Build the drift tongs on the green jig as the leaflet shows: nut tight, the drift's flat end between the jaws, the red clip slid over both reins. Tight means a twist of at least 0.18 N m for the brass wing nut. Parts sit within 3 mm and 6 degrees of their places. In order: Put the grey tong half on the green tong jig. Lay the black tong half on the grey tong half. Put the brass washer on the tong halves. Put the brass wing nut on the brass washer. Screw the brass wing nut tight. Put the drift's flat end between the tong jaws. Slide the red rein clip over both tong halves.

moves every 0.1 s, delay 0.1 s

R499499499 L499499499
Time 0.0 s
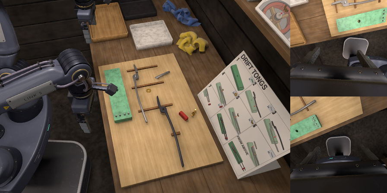C554 R455662355500600500496500400110e388604313 L442659455500600500496500400110e364603447

B504502504
B514506513
B526511524
B538517535
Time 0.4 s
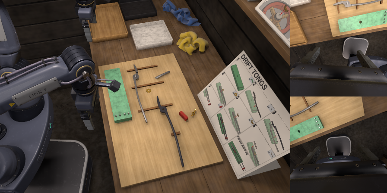C554 R458662359500600500498500400110e392604315 L443658458501600500498500400110e366603448

B546521543
B551524548
B552525549
R498499500 L498499500 B551524548
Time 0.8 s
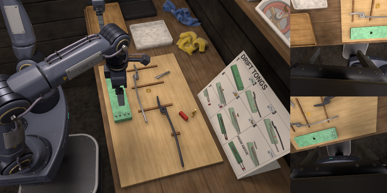C554 R480662384500600500512500401110e418604330 L452659481500600500512500401110e375603459

B544520542
B537516535
B525511523
B512505511
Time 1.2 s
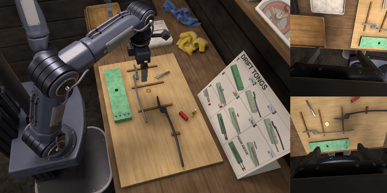C554 R496662408500600499523499403110e442604348 L456659501500600500524500403110e382603471

hold
hold
hold
hold
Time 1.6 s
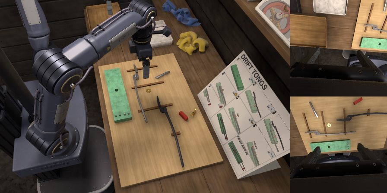C554 R496662410500600500524500403110e445604351 L456658502500600500525500403110e383603473

hold
hold
R497508503500509500460
R495519508500520500460
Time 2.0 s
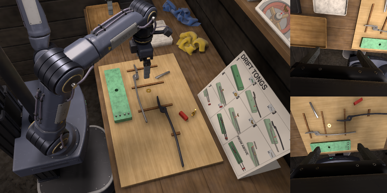C554 R497662410500600500522500403110e445604351 L456659502500600500525500403110e384603473

R493532514500533500460
R491542518500544500460
R490548520500548500460
R489550520500551499460
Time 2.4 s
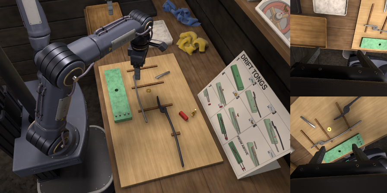C554 R494678417499600499469499405072e445605357 L456659502500600500525500403110e384603473

R489549519500551499460
R490547519501549499460
R491548517501545500500
R493546513501539500500
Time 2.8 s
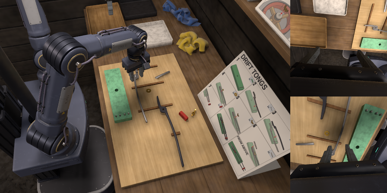C554 R489700426499600499412499452031e445608370 L456659503500600500525500403110e384603473

R497535508500525499500
R499523503500513499500
R499511500
hold
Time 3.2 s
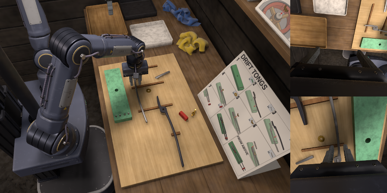C554 R488714429500600499401500484028e445612381 L456659503500600500525500403110e384603473

hold
hold
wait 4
R499507500
R499515501
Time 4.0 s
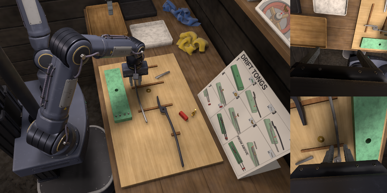C554 R488715429500600500401500483028e445612381 L456659503500600500525500403110e384603473

R499516500
R499512500501500500500
R499506500
hold
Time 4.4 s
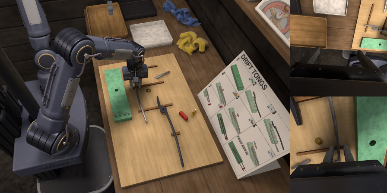C554 R488721430500600500401500483028e447614383 L456659503500600500525500403110e384603473

hold
R499499499500500500472
hold
hold
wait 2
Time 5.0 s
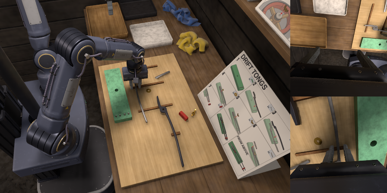C554 R488721430500600500401500483021e447614384 L456659503500600500525500403110e384603473

hold
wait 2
R500498499
R500492499
R500484499
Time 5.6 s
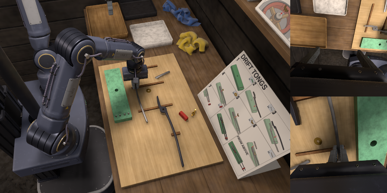C554 R488721430500600500401500483008e447614384 L456659503500600500525500403110e384603473

R500481500
R500482500
R501488499
hold
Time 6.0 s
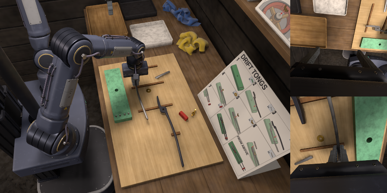C554 R488715430500600500401500483008e445612381 L456659503500600500525500403110e384603473

hold
hold
R495496495
R490493490
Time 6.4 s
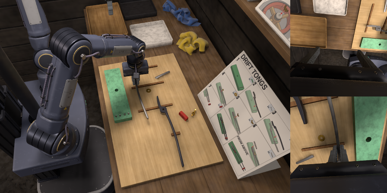C554 R488714430499600500401500483008e445612381 L456659503500600500525500403110e384603473

R482493482
R475495474
R470497469499501500500
R469498468
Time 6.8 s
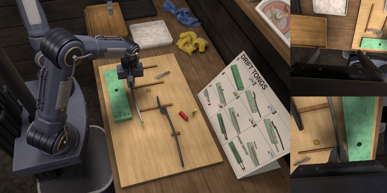C554 R481712423500600500401500483008e440607374 L456659503500600500525500403110e384603473

R471499470500501500500
R473501472
R479502478
R488503486
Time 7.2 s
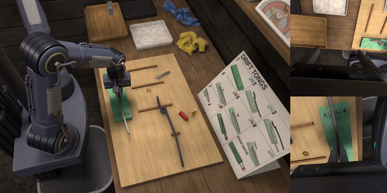C554 R469712410500600501401500485008e433602363 L456659502500600500525500403110e384603473

R494502493
hold
hold
hold
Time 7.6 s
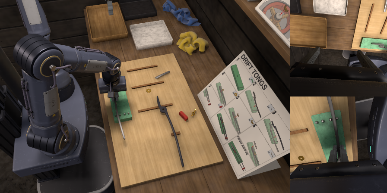C554 R465713406500600500401500485008e432601360 L456659503500600500525500403110e384603473

hold
R500503499500501500500
R501507498
R500508498
R499507498
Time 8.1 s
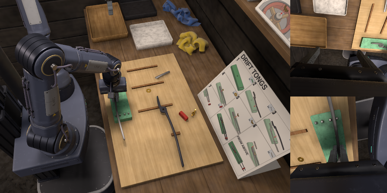C554 R466715406499600500401499486008e432602362 L456659503500600500525500403110e384603473

R498504498500501500500
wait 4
R498501498500501500514
hold
hold
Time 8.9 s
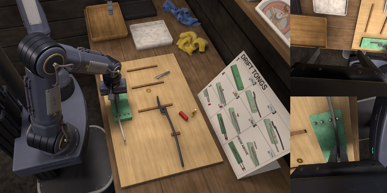C554 R466717406500600500401500486008e433602363 L456659503500600500525500403110e384603473

hold
hold
hold
R500500499
hold
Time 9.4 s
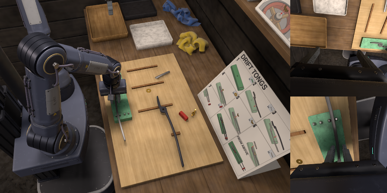C554 R465718406500600500401500486022e433602363 L456659503500600500525500403110e384603473

hold
hold
R499490499
R502483498
R516484493500499500500
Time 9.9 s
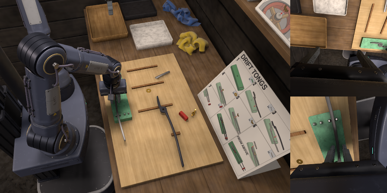C554 R466716406500600500401500487022e432602362 L456659503500600500525500403110e384603473

R532490487500497500506
R541495483500497500500
R544498481500497500500
R545500481500497500500
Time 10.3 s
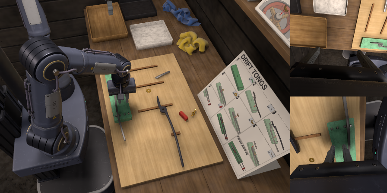C554 R478711401499600500401500483022e436602358 L456659503500600500525500403110e384603473

R544501481500497500500
R544500482500497499500
R543501481500497499500
R543500480500497499500
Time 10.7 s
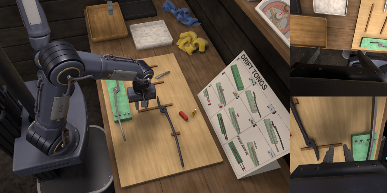C554 R498712393499600500402499479028e446606358 L456659502500600500525500403110e384603473

R544500479500497500500
R542500480500498500500
R539502481500498499500
R529504487500498499500
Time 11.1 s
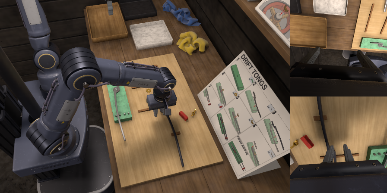C554 R517712385499600500403499475028e457611358 L457659502500600500525500403110e384603473

R518506492
R508503496
hold
hold
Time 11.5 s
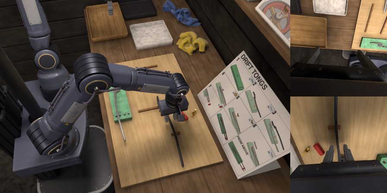C554 R527714381499600500404499473028e463615358 L457659502500600500525500403110e384603473

hold
R499509500500499500500
R500517501
R501518501
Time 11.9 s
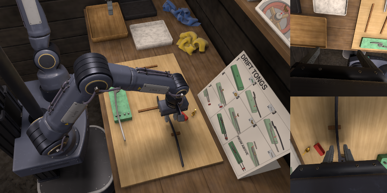C554 R527715381500600500404500472028e464616359 L456659502500600500525500403110e384603473

R500514500
R499507499
hold
hold
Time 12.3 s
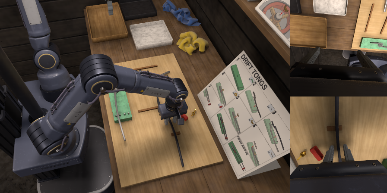C554 R527722381499600500404499472028e466618360 L457659502500600500525500403110e384603473

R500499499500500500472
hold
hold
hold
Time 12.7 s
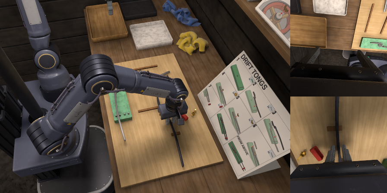C554 R527722381499600500404499472012e466618360 L456659502500600500525500403110e384603473

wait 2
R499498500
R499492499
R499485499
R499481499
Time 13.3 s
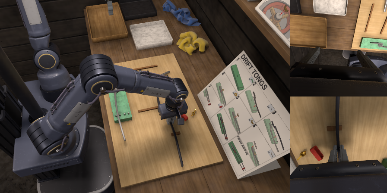C554 R527721381499600500404499472008e466618360 L457659502500600500525500403110e384603473

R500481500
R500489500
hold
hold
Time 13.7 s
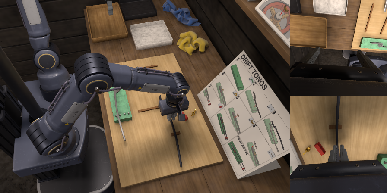C554 R527714381500600500404500472009e463615359 L456659502500600500525500403110e384603473

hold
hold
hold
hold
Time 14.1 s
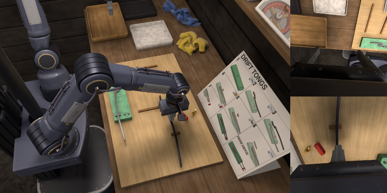C554 R527714381499600500404499472000e463615359 L456659502500600500525500403110e384603473

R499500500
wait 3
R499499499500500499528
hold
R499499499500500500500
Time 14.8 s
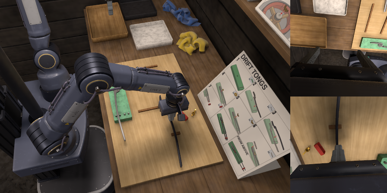C554 R527714381500600500404500472000e463615359 L456659502500600500525500403110e384603473

hold
hold
hold
hold
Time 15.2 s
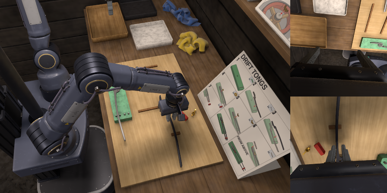C554 R527714381500600500404500472023e463615359 L456659502500600500525500403110e384603473

hold
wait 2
R501504501500502500500
R502510501500504500500
R502514500500504500500
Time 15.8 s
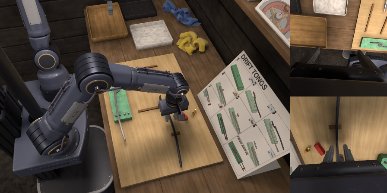C554 R527715382500600500404500473028e464616359 L456659502500600500525500403110e384603473

R501515500500503500500
R500511500
R499506499
R499502499
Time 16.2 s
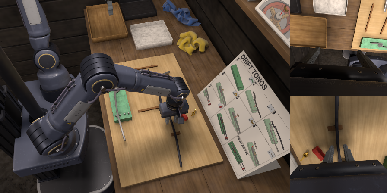C554 R528721382499600500403499478028e467618361 L457659502500600500525500403110e384603473

hold
hold
R500499500500500500472
hold
hold
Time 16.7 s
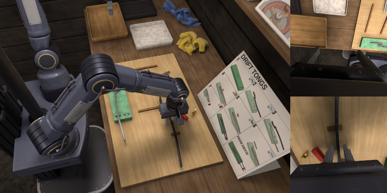C554 R528722382499600500403499478028e467619361 L456659502500600500525500403110e384603473

R499500499
hold
hold
R499496499
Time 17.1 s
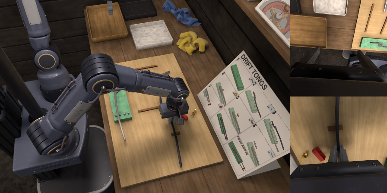C554 R528722382500600500403499477008e467619361 L456659502500600500525500403110e384603473

R499489499
R499483500
R499482499
R499485498
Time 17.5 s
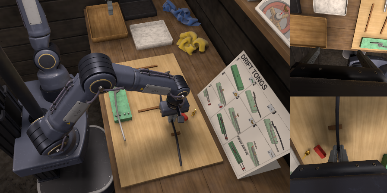C554 R528717382499600500403499478008e465617361 L456659502500600500525500403110e384603473

hold
hold
hold
R496491502
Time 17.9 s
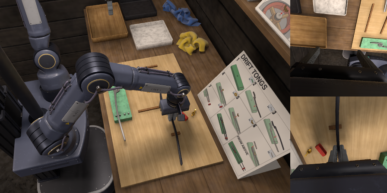C554 R528715381499600500403499478008e464616360 L456659502500600500525500403110e384603473

R489483505
R475483511500498499500
R462487517500497500500
R455492521500497500500
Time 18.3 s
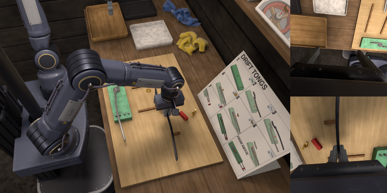C554 R520709385500600500403500476008e459612359 L456659502500600500525500403110e384603473

R453496522500497500500
R453498521500497501500
R452499522500497501500
R453499521500497500500
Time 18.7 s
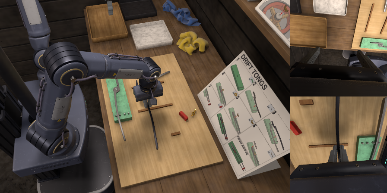C554 R500708395500600500404500471008e447606358 L456659502500600500525500403110e384603473

R452499521500497500500
R455502520500497500500
R458505519500497501500
R470507513
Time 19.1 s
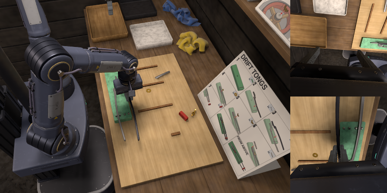C554 R480709404500600500405500467008e438603359 L456659502500600500525500403110e384603473

R482509507
R492506502
hold
hold
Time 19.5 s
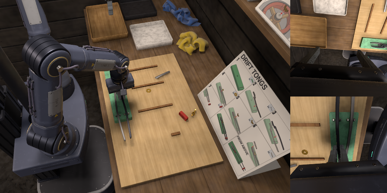C554 R473712407499600500406499467008e436603361 L457659503500600500525500403110e384603473

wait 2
R500500501500499499500
R500502503
R499504502
R499504500
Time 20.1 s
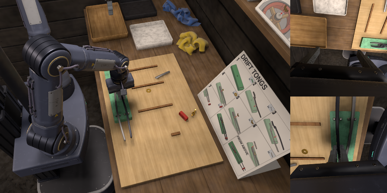C554 R473713408500600500406500466008e436603362 L456659502500600500525500403110e384603473

R499502499
hold
hold
hold
hold
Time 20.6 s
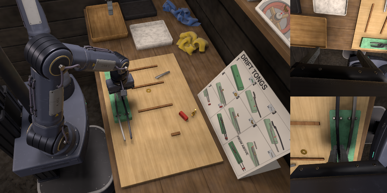C554 R473714408500600501406500466008e437603363 L456659502500600500525500403110e384603473

R499503499
R499506500
R499507499499501500500e506503505
R499506499499501500500
R499504499
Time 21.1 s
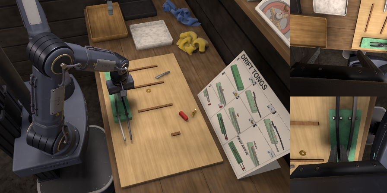C554 R473716409500600499406500466008e438604365 L456659503500600500525500403110e384603473

hold
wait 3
R499501499501500500515
R499501499501500500512
hold
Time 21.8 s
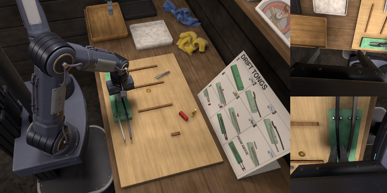C554 R473717409500600499406500466008e438604365 L456659503500600500525500403110e384603473

hold
hold
hold
hold
hold
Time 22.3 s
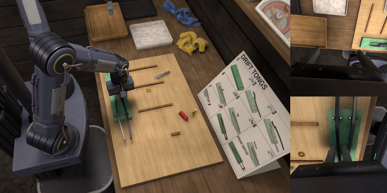C554 R473718408500600499406500466020e438604365 L456659503500600500525500403110e384603473

R500491499
R503483500500499500520
R516486509500495500500
R531493518500491500500
